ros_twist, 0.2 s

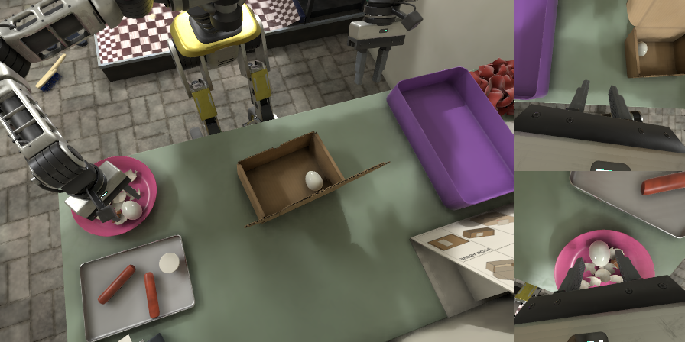R 424 -421 859, 15 9 -98, 50 -86 0, 56. L 391 227 981, 51 -13 -85, -25 -97 0, 36. Base. Camera 674 -220 1498, -30 18 -94, 41 91 4

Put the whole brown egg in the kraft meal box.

right_twist: {linear: {x: 0.001, y: -0.002, z: -0.091}, angular: {x: 0.00, y: 0.00, z: 0.00}}
right_gripper: {position: 0.056}
left_twist: {linear: {x: 0.000, y: 0.000, z: 0.000}, angular: {x: 0.00, y: 0.00, z: 0.00}}
left_gripper: {position: 0.036}
cmd_vel: {linear: {x: 0.000, y: 0.000}, angular: {z: 0.00}}
